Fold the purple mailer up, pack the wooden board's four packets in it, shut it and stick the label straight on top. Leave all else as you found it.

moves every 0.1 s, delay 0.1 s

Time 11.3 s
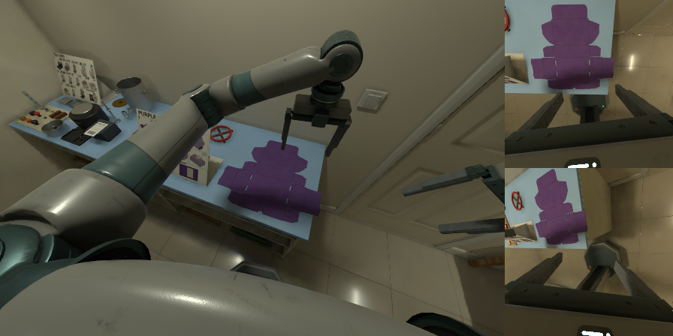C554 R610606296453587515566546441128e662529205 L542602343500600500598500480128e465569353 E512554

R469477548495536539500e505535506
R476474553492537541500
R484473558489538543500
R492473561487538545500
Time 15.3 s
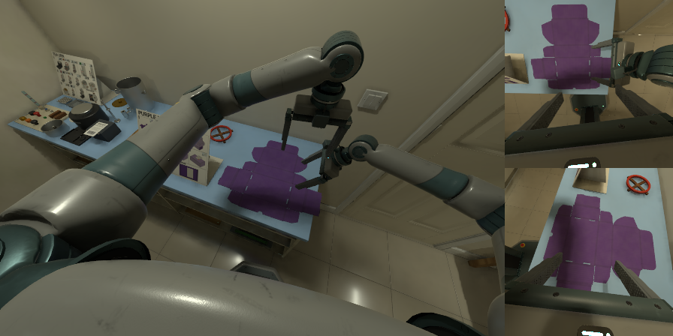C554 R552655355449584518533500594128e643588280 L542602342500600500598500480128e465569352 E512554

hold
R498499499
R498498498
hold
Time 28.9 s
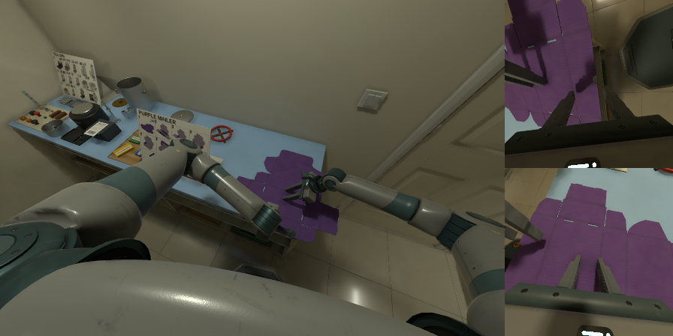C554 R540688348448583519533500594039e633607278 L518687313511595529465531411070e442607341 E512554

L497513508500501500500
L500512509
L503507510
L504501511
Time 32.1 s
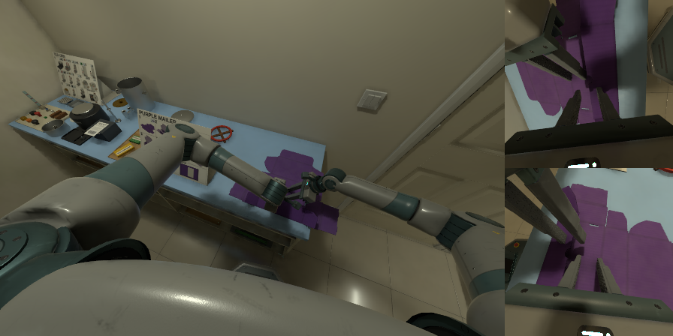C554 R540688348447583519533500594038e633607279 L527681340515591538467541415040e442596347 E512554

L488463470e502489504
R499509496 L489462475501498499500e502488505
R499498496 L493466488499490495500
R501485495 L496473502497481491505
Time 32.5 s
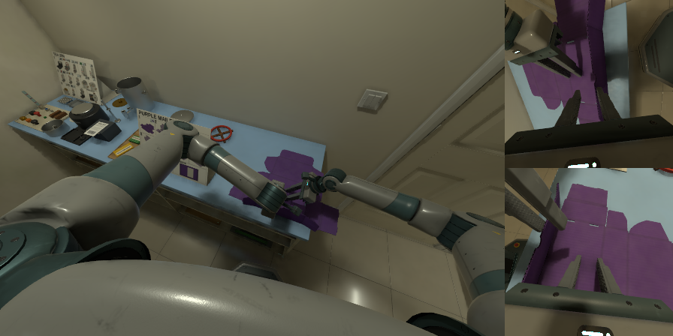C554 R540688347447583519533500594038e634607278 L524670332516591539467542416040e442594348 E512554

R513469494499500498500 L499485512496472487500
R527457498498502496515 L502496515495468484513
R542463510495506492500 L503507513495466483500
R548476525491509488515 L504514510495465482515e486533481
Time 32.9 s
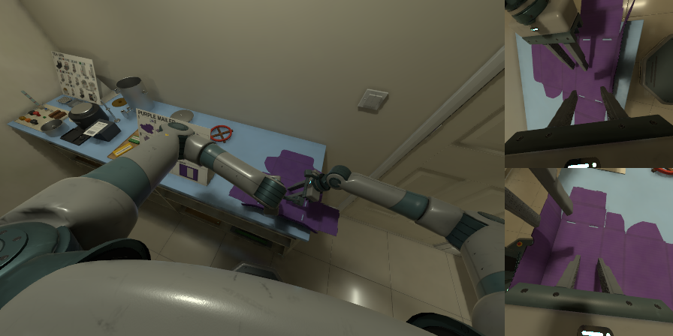C554 R544681345449584518534500594054e637603276 L523664333517590540495541409058e438596345 E512554

R550490540489512484500 L503519507496464482500e488537478
R549498548488513482516 L502521504496464482516e489538476
R548502550487514481500 L500523502496465482500
R548503549487514481515 L499522499495465482515
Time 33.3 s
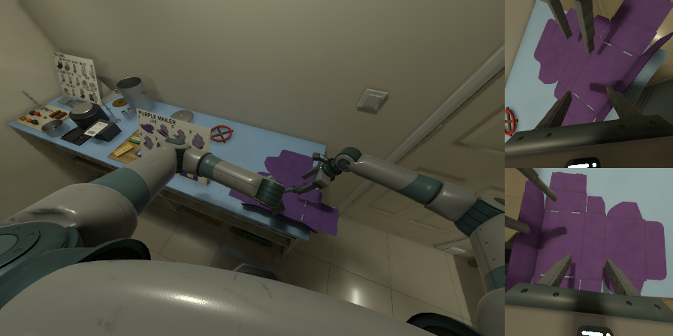C554 R559676356465593514545504589085e637595284 L525669336518589542539533414089e434608339 E512554

R547503548487514481500e462483550 L499522499495465482500
R545504547488514481500 L499522498495465482500
R537506539490512484500 L499522499496465482500
R527509529493509487500 L500523499496467483500e495532467
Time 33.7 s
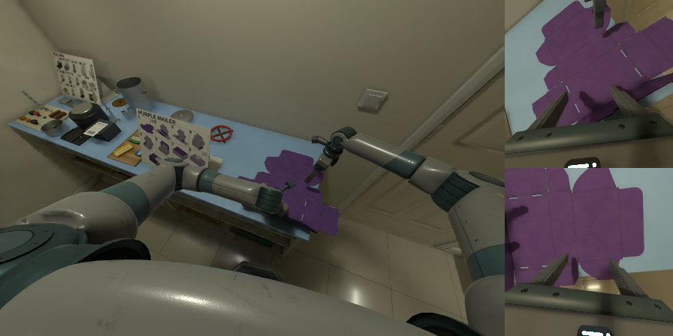C554 R575677372485599503559507580100e626589299 L525676336519588544574516435104e431620329 E512554

R516509516496506491500 L500525498497475487500e497525473
R508506508 L500527498499485492500e498517481
R504503503 L500525498500493496500
L499522498
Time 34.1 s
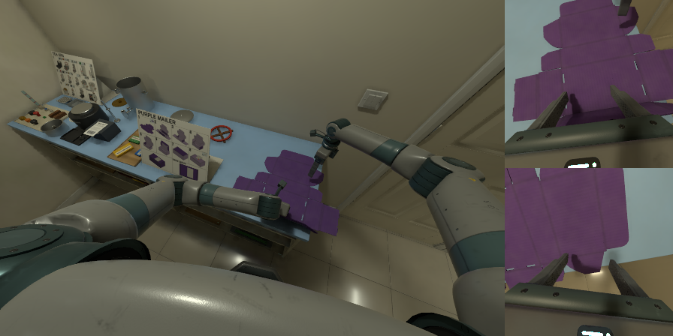C554 R582680380496600497566505575100e617588306 L525685336518587546592501461104e430630319 E512554

R500500500500500499500 L499517497
L498513495
L497514494
hold
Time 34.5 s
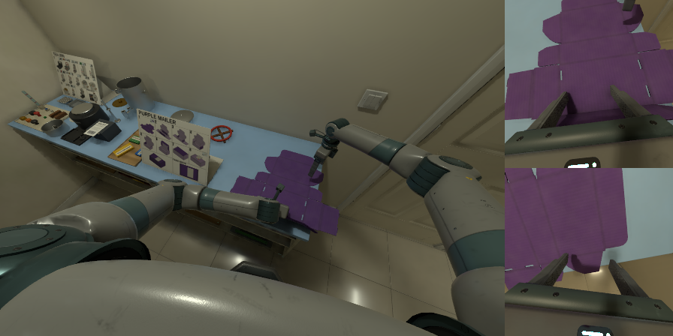C554 R583680381497600497567504574100e617588308 L526689336519586548593500463104e429632318 E512554

hold
hold
hold
R500508498
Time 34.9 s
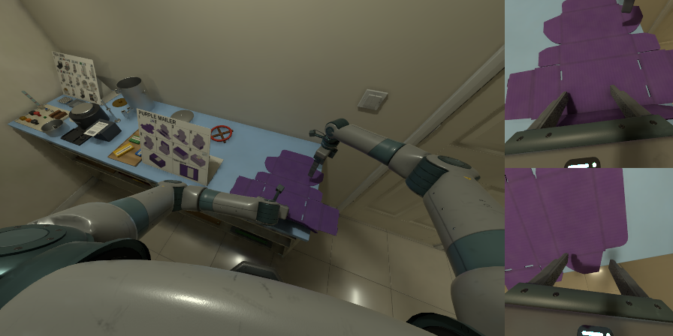C554 R583681381498600497567504574100e616589308 L526689336519585549593500463104e429632317 E512554

R500517497
R500525496500501500500
R499526496
R497520494
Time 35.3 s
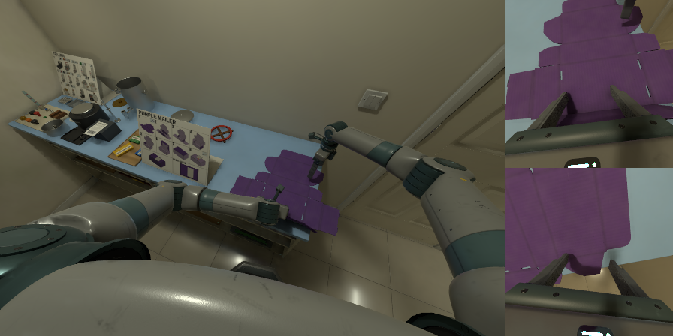C554 R583685380498600497567504574100e615591307 L526689336519585549593500463104e429632317 E512554

R495512492
R493505490 L498514496
R492500489 L500514497
R491500489 L501514499
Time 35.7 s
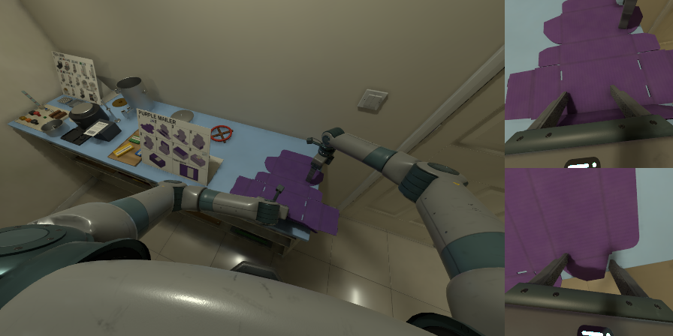C554 R582690378498600497567504574100e614594306 L526689336519585549593500463104e429632317 E512554

R491499491
R491498492501500500500 L502514500
R491496493503500500500
R491492493507500498500e513495493
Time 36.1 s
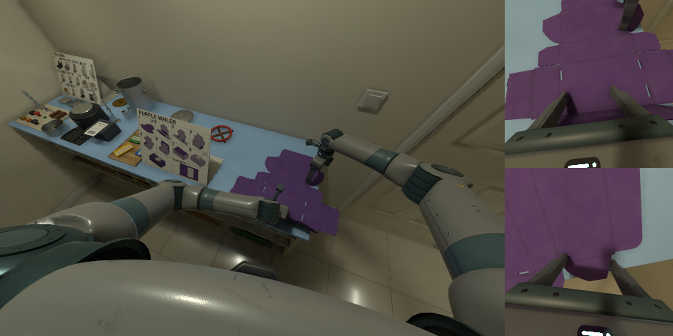C554 R581690377499600499567501574104e616594305 L526689336519586548593500463104e429632317 E512554

R491489492510500497500
R490486491514499495506
R490485489517499495500 L501514499
R489484486520499494500 L501513499
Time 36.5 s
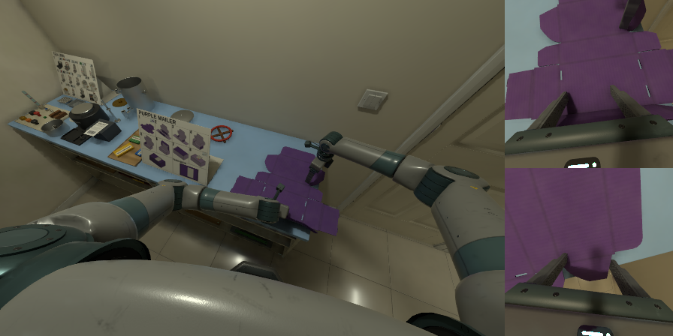C554 R581686377506599512567487573104e622592302 L526689336519586547593500463104e430632318 E512554

R488484484521499493500
R487485482522499493500
R487486480522499493500 L500513498
R487488481521499493500
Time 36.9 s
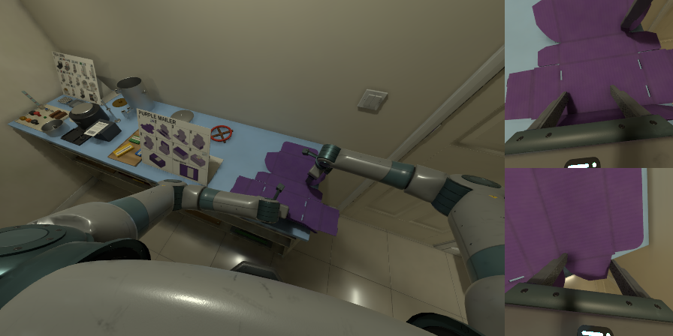C554 R580680374516592537564462567104e629593295 L526689336519586547593500463104e429632318 E512554

R489490483518499495500
R497493495507499499500e504501495 L498513496
R506497509494499504500 L497513495
R513506520480499508500 L496513495
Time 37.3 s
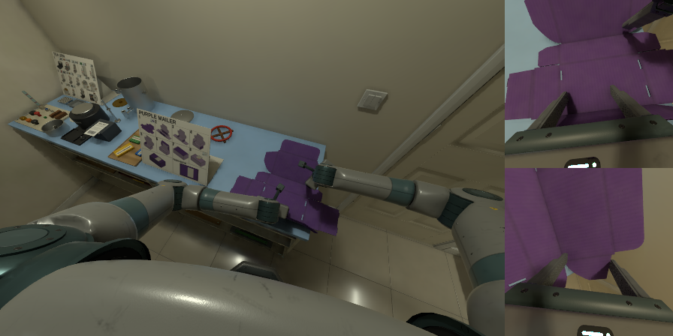C554 R578675371523579557560443556103e632597290 L526689337519586548593500463104e429632318 E512554

R516513525472500511500
R513514522468500514500
R507512515467500515500
R503509509468499515500
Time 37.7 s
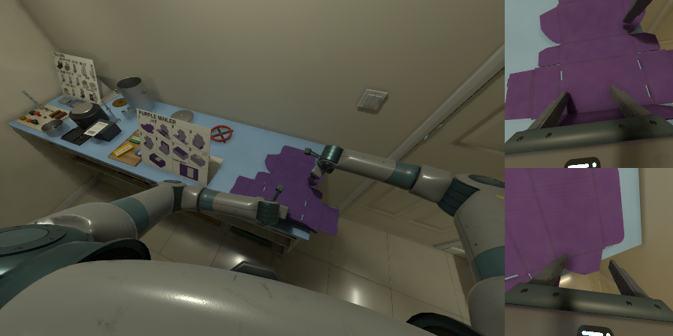C554 R583679377514593534564466568100e630590296 L525688336519585549593500463104e429632317 E512554

R500507505471499514500
R498505503479499510500
R497502501487500506500
hold
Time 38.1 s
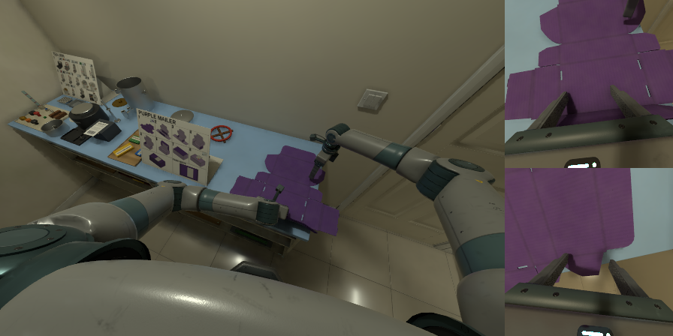C554 R584682380499600501567500575100e620588306 L525688336519585549593500463104e429632317 E512554

R498499499498500501500
hold
hold
R500500500
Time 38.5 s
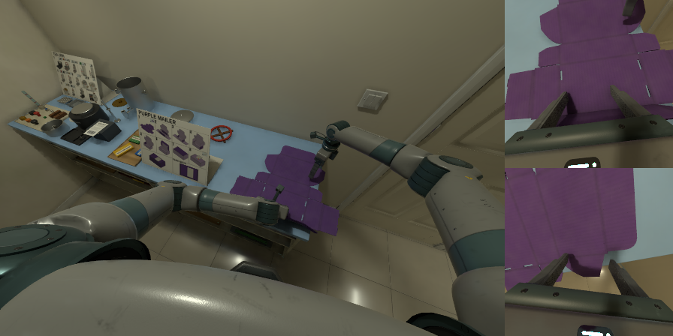C554 R583682380496600496566506575100e617588307 L525688336519585549593500463104e429632317 E512554

hold
hold
hold
hold
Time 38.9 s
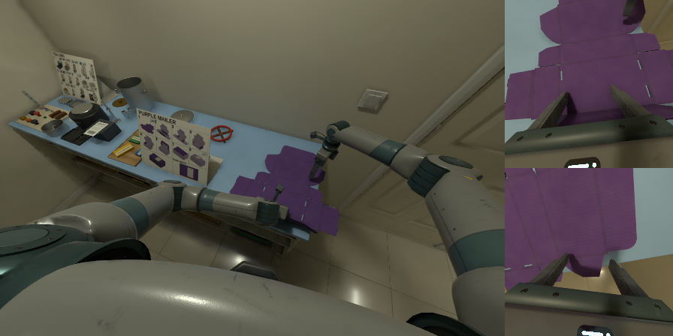C554 R583683380496600496566506575100e617588307 L525688336520585549593500463104e429632317 E512554

R498512497
R496523495500501500490
R494522492
R493509491500500500467
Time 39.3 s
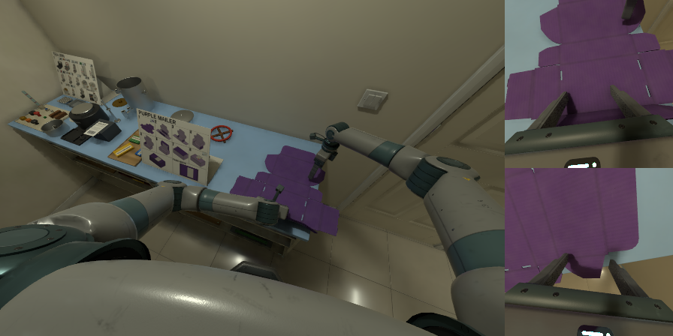C554 R583686379496600496567506574099e616590307 L525688336520585549593500463104e429632317 E512554

R497488493501498500500
R497477490501496501471e515486496
R497465486501493502500
R493461478501490502476
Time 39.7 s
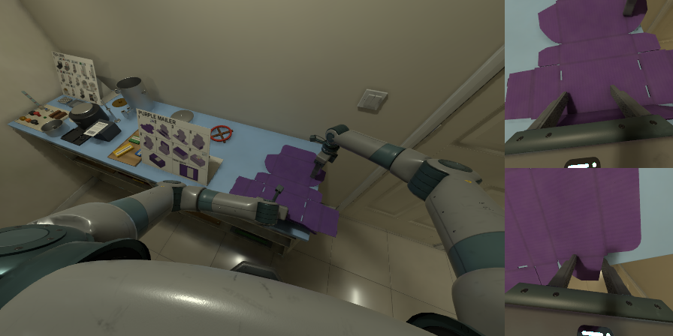C554 R584684378497600498566504575050e618589306 L525689335519586548593500463104e428632317 E512554

R492461472502486503500
R487468463501483504483
R486472459500480506500
R484481456500478507500
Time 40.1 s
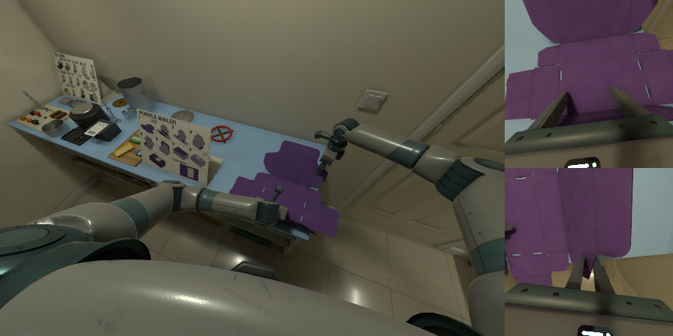C554 R583671372494600501556502583018e629582301 L525689335519586548593500463104e429632317 E512554

R485504463504483509496
R488528475509490511496e521518467
R491547488511496514500e514529468
R494552496509498515492
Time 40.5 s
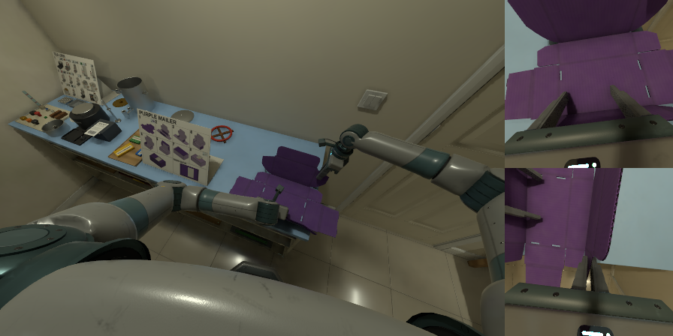C554 R578670361485599504539502592008e638583292 L525689335519586548593500463104e429632317 E512554

R497540501506499511500
R502531505
hold
hold
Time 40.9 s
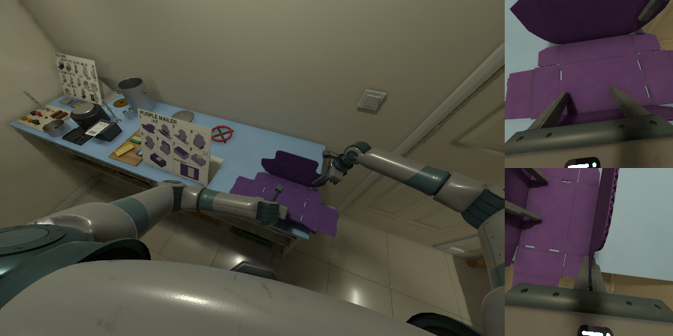C554 R577680360471595509537502593003e640590287 L525689337519585549593500463104e429632319 E512554

hold
hold
hold
R501491498504501498500 L499510500
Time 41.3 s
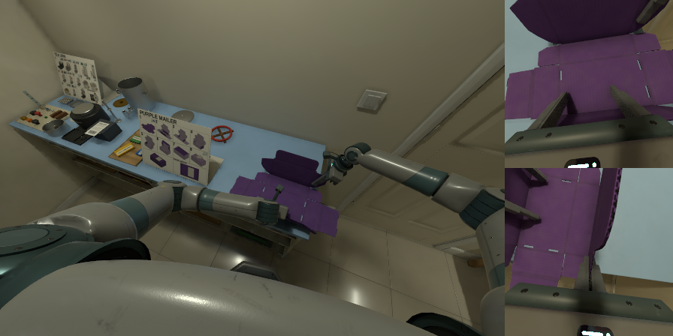C554 R577681360470595508536503593002e639591287 L526689337519585548593500463104e429632319 E512554

R497471491505501498500 L499507501
R494458482506501497500
R490454473505500498500 L500507502
R486463466506499498500
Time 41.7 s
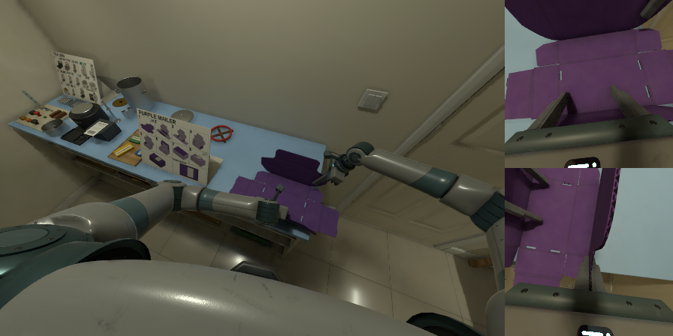C554 R575675357472595513537498593002e642587282 L525688335519586547593500463104e429632317 E512554

R483473462507499497500
R482484459509499496500e513495480
R481492456510499496500e510502479
R480501455510499495500
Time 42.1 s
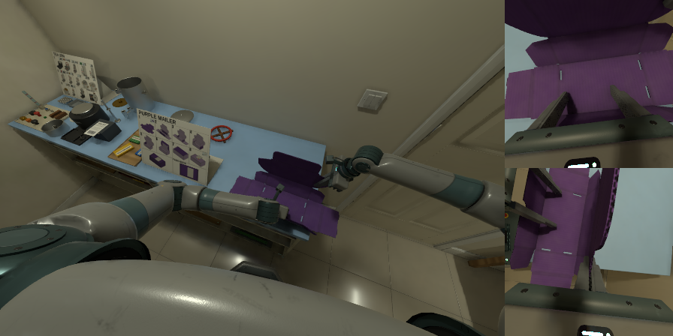C554 R571664347477594524537486592002e648584275 L525689335519586547593500463104e429632318 E512554

R480508456510498496500 L499507501
R482516460509498496500
R484521466508499496500
R487525472507499497500 L499507500
